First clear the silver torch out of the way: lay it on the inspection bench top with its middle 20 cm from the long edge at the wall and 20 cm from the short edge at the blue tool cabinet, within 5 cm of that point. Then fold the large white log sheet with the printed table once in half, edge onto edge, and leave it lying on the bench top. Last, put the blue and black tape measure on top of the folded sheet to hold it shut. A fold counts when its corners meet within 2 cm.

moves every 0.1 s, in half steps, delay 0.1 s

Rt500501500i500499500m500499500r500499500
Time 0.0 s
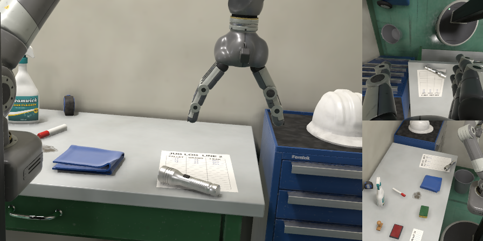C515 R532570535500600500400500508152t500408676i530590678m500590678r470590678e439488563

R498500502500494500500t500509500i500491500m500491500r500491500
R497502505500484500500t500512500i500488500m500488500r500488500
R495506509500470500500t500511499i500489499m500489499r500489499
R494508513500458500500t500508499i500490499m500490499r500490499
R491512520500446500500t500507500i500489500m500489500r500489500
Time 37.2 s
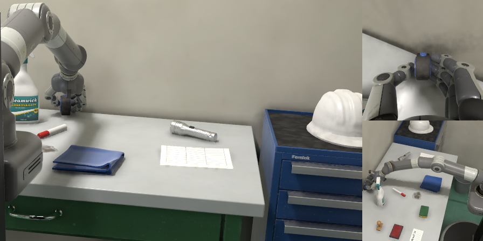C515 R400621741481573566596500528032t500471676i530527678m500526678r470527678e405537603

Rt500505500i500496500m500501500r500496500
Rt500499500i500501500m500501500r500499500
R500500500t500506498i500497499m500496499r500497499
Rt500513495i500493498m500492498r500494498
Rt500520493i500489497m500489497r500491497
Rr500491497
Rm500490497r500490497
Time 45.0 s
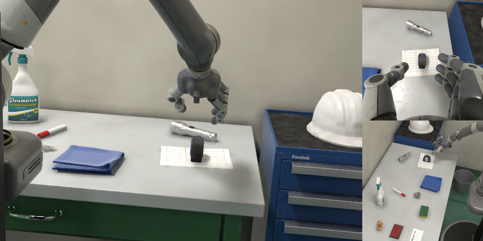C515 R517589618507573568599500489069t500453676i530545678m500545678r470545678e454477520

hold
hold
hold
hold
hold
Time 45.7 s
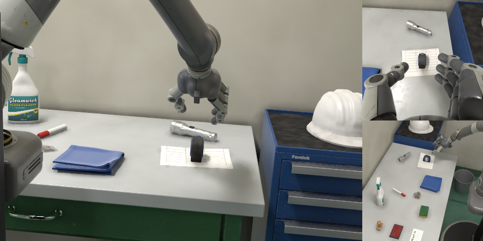C515 R517589618507573568599500490069t500453676i530545678m500545678r470545678e454477520

done
